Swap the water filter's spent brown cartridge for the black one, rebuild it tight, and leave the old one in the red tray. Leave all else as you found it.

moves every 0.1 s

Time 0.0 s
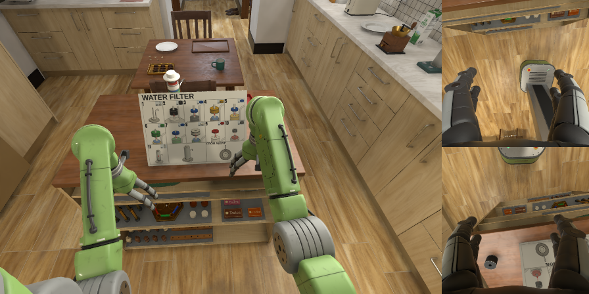C548 R528650357500600500400500507126t518426647i518574647m482574647r482426647e542615286 L431650330499600499600501493126t518574647i518426647m482426647r482574647e449613259 E504548

R501499499 L501499499
R504500504501500500500
R510503511503501500500
R517505520505501500500e506504509
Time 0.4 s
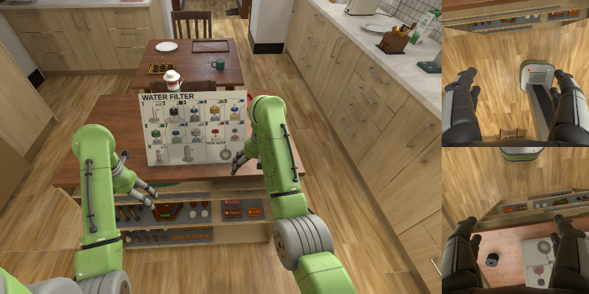C548 R530651361500600502400500508126t518426647i518574647m482574647r482426647e542616288 L431650330499600499600501493126t518574647i518426647m482426647r482574647e449613259 E504548

R524508528508502499500e509503508
R528509534512503499500
R528509537515504499500
R529510540516504498500
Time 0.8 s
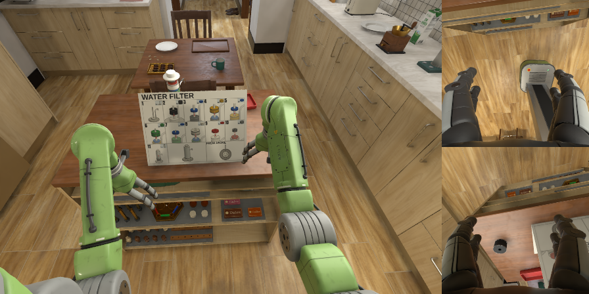C548 R541655376502598518401500512126t518426647i518574647m482574647r482426647e546618292 L431649330499600499600501493126t518574647i518426647m482426647r482574647e449612259 E504548

R529512540517504498500
R529513540518504498500
R528513539517504497500
R525512536515503497500
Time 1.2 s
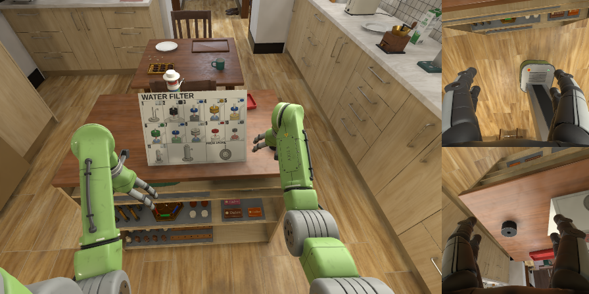C548 R553660394507592538402500517126t518426647i518574647m482574647r482426647e550622294 L431649330499600499600501493126t518574647i518426647m482426647r482574647e449612259 E504548

R522510534513503498500
R516508528509502499500
R510505521506501499500
R505502512504500499500
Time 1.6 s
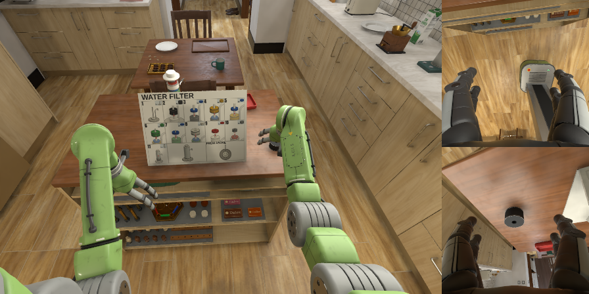C548 R559664405509587548402500520126t518426647i518574647m482574647r482426647e552620298 L431649330499600499600501493126t518574647i518426647m482426647r482574647e449612259 E504548

hold
hold
hold
hold
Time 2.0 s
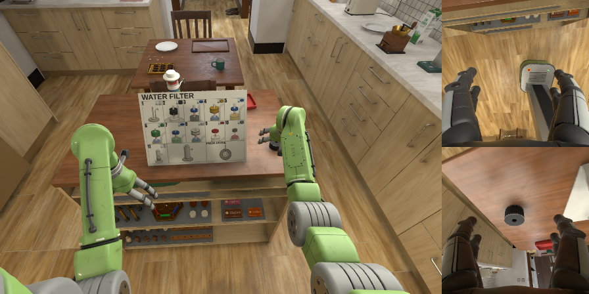C548 R559664406509587549402500519126t518426647i518574647m482574647r482426647e552620299 L431649330499600499600501493126t518574647i518426647m482426647r482574647e449612259 E504548

R500500499 L500500499
hold
hold
R500499498
hold
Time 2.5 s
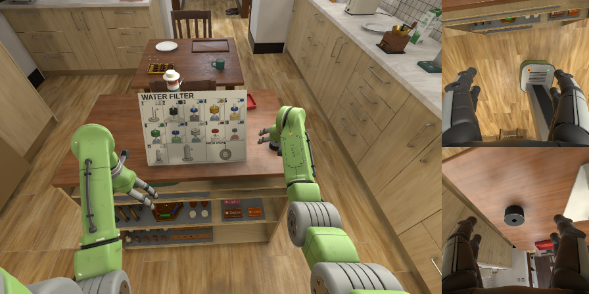C548 R559664406509587549402500519126t518426647i518574647m482574647r482426647e552620298 L431649330499600499600501493126t518574647i518426647m482426647r482574647e449612259 E504548

hold
hold
B501500500
B508500500
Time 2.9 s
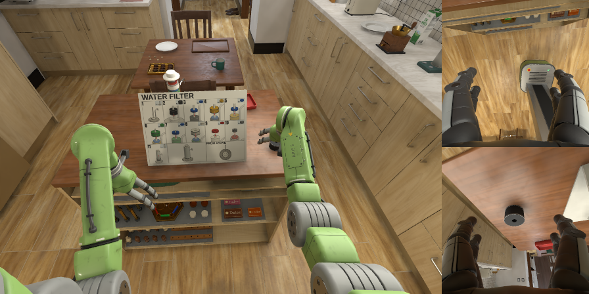C548 R559664406510587549402500519126t518426647i518574647m482574647r482426647e552620299 L431649330499600499600501493126t518574647i518426647m482426647r482574647e449612259 E504548

B517500500
B521500500
B517500500
hold
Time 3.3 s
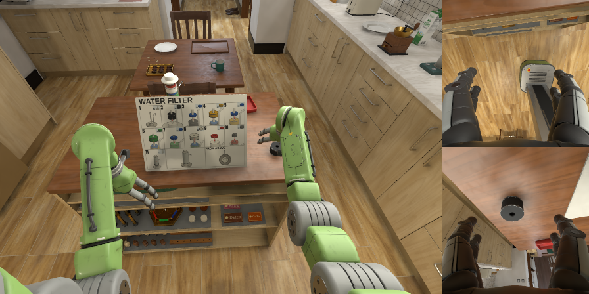C549 R559665405509587548402500519126t518426647i518574647m482574647r482426647e552619296 L431650330499600499600501493126t518574647i518426647m482426647r482574647e448612257 E504548

hold
hold
hold
hold
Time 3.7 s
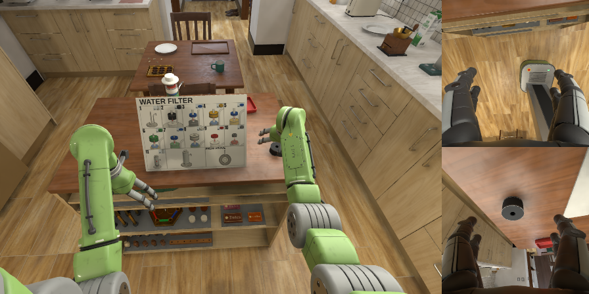C548 R559663406510586549402500519126t518426647i518574647m482574647r482426647e552621300 L431649330499600500600501493126t518574647i518426647m482426647r482574647e449612260 E504548

hold
hold
hold
hold
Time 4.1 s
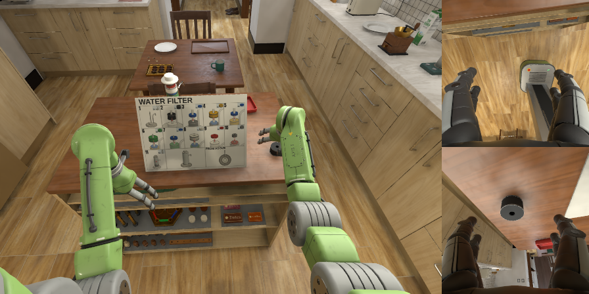C549 R559664405509587549402500519126t518426647i518574647m482574647r482426647e552620297 L431650330499600499600501493126t518574647i518426647m482426647r482574647e449612258 E504548

hold
R503504498t500502500i500498500m500498500r500502500
R506512502t500508500i500492500m500492500r500508500
R506519505t500512500i500488500m500488500r500512500
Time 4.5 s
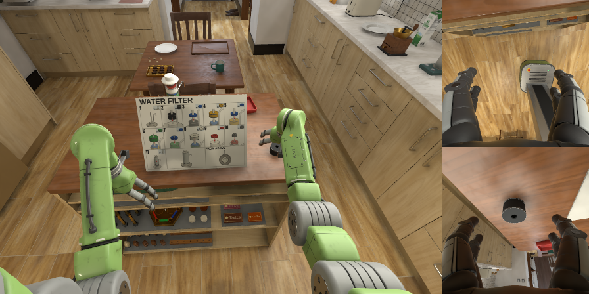C548 R561667407510587549402500519120t518432647i518568647m482568647r482432647e552620300 L431649330499600499600501493126t518574647i518426647m482426647r482574647e449612260 E504548

R503522506t500511500i500489500m500489500r500511500
R501522505t500508500i500489500m500489500r500511500
R500519504t500506500i500489500m500489500r500511500
R501515502t500505500i500489500m500489500r500511500 L500499498
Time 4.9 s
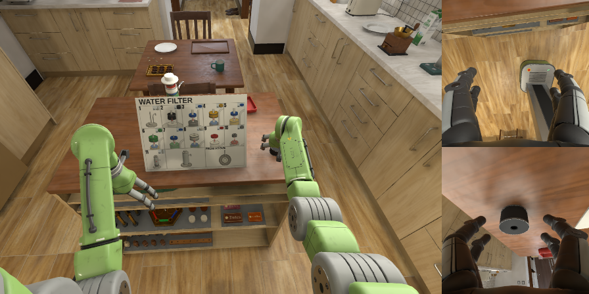C548 R561676409510587549402500519095t518443647i518554647m482554647r482446647e553619301 L431649330499600499600501493126t518574647i518426647m482426647r482574647e449612259 E504548

R502511502t500505500i500489500m500489500r500511500
R502509502t500507500i500489500m500489500r500511500
R502507502t500508500i500490500m500490500r500510500
R501505500t500509500i500496500m500496500r500504500
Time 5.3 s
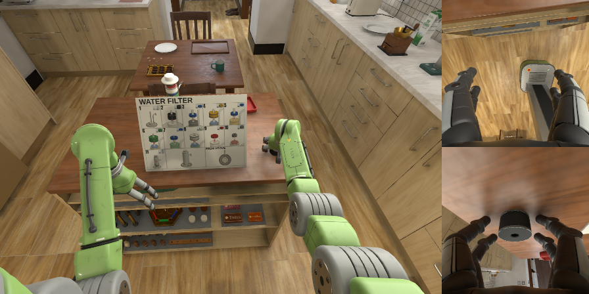C548 R562680411510587549402500519074t518452647i518542647m482541647r482459647e553617303 L431649330499600499600501493126t518574647i518426647m482426647r482574647e449612259 E504548

Rt500509500i500496500m500496500r500504500
Rt500499500i500499500m500499500r500501500
Rt500506499i500483497m500483497r500517497
R500500498t500520496i500467491m500467491r500533491
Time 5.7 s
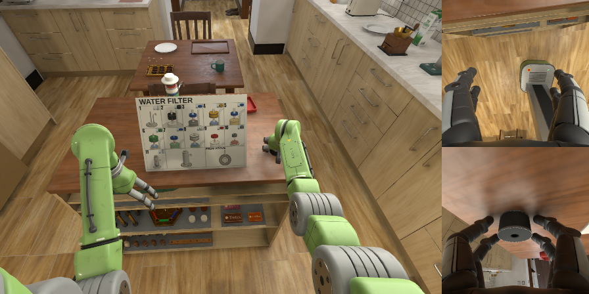C548 R562681410509587549402500519058t518458647i518533646m482532646r482468646e553617303 L431649330499600499600501493126t518574647i518426647m482426647r482574647e449612259 E504548

Rt500532493i500454483m500455483r500545483
R501498498t500520496i500471491m500472491r500530490
R502497498t500508499i500482496m500484496r500521495
Rt500506499i500486497m500488497r500518496
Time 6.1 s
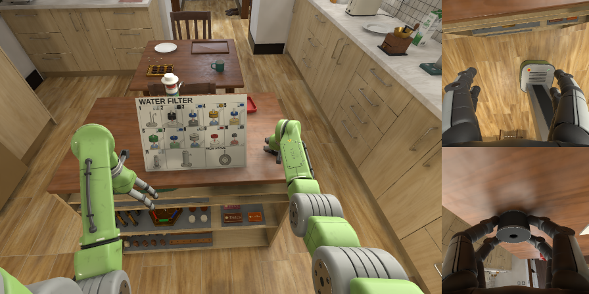C548 R562680410509587549402500519044t519467646i518527645m482524645r482470645e553617302 L431649330499600499600501493126t518574647i518426647m482426647r482574647e449612259 E504548

hold
Ri500485496r500520495
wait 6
R500498498
R500497498
hold
